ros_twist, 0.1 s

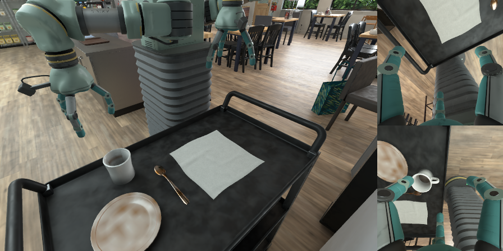R 347 -519 1011, -1 1 -100, -89 46 1, 115, tips 0 -66 146, 57 33 147, -57 33 147. L 448 -71 1110, 0 0 -100, 0 -100 0, 142, tips 0 82 147, 71 -41 147, -71 -41 147. Camera 862 -554 1279, -65 49 -57, 62 79 -2

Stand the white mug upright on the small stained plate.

right_twist: {linear: {x: 0.117, y: 0.043, z: -0.089}, angular: {x: 0.00, y: 0.02, z: 0.69}}
right_gripper: {position: 0.115}
right_thumb: {thumb_x: 0.000, thumb_y: 0.000, thumb_z: 0.000}
right_index: {index_x: 0.000, index_y: 0.000, index_z: 0.000}
right_middle: {middle_x: 0.000, middle_y: 0.000, middle_z: 0.000}
left_twist: {linear: {x: 0.000, y: 0.000, z: 0.000}, angular: {x: 0.00, y: 0.00, z: 0.00}}
left_gripper: {position: 0.142}
left_thumb: {thumb_x: 0.000, thumb_y: 0.000, thumb_z: 0.000}
left_index: {index_x: 0.000, index_y: 0.000, index_z: 0.000}
left_middle: {middle_x: 0.000, middle_y: 0.000, middle_z: 0.000}
